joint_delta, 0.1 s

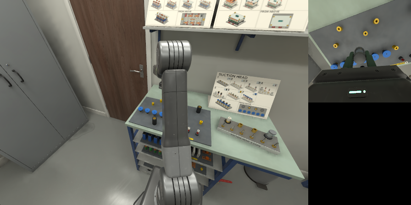R joints -26 42 69 0 70 38, 600 197 1020, 0 0 -100, -20 -98 0, 34. Torso joints 480. Base. Camera -88 32 1533, 73 28 -63, 36 -93 0

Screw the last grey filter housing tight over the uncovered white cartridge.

R552484529500489423491
